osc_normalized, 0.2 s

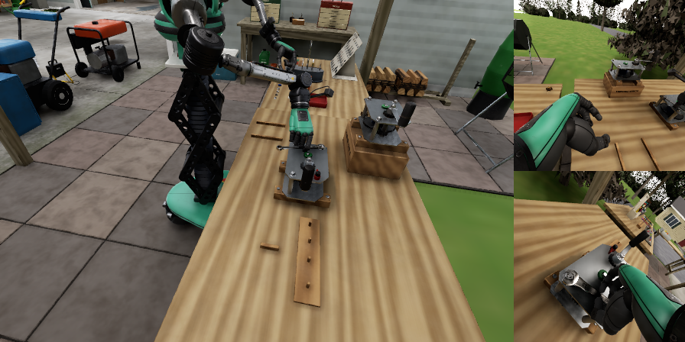R 407 -492 958, 0 0 -100, 6 -100 0, 2, tips 18 35 106, 18 60 107, 7 45 63, -10 43 56, -22 42 51. L 390 -28 1087, -7 -69 -72, -99 11 0, 17, tips 15 -25 124, 15 -70 125, 6 -43 74, -10 -40 66, -21 -40 59. Base. Camera 207 -1237 1447, 5 78 -62, 100 -2 5

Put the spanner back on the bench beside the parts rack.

[0.000, 0.000, 0.009, -0.003, 0.013, 0.000, 0.99, 0.000, 0.000, 0.000, 0.000, 0.000, 0.000, 0.000, 0.000, 0.000, 0.000, 0.000, 0.000, 0.000, 0.000, 0.000, 0.000, 0.000, 0.000, 0.000, 0.000, 0.000, 0.66, 0.000, 0.000, 0.000, 0.000, 0.000, 0.000, 0.000, 0.000, 0.000, 0.000, 0.000, 0.000, 0.000, 0.000, 0.000, 0.000, 0.000, 0.000]
